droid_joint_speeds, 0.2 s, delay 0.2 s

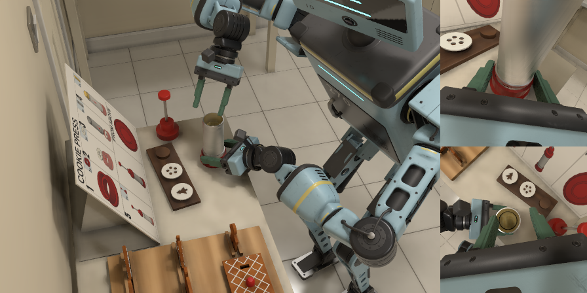R joints 144 52 -93 130 -95 72 42, 471 -148 181, 49 25 -84, 61 -78 13, 56. L joints 91 21 -84 113 -154 35 41, 466 -138 27, 37 -85 -37, -92 -40 -1, 67. Torso joints 368. Base. Camera 1039 791 1135, -38 -60 -71, -84 54 -1

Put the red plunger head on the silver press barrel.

[0.09, 0.01, -0.11, -0.36, 0.40, 0.22, -2.12, 0.49, 0.00, 0.00, 0.00, 0.00, 0.00, 0.00, 0.00, 0.47, -0.001, 0.000, 0.000, 0.00]
